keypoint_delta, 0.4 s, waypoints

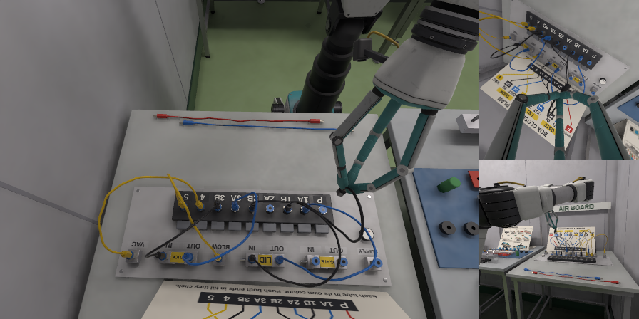R 160 371 137, -22 87 -44, 97 21 -9, 0, tips 0 -4 200, 3 4 201, -5 4 201. Base. Camera 654, -1 90 43, 100 1 0

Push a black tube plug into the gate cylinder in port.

R476533453484485484496491483t500511496i486490493m515490493 B500500500
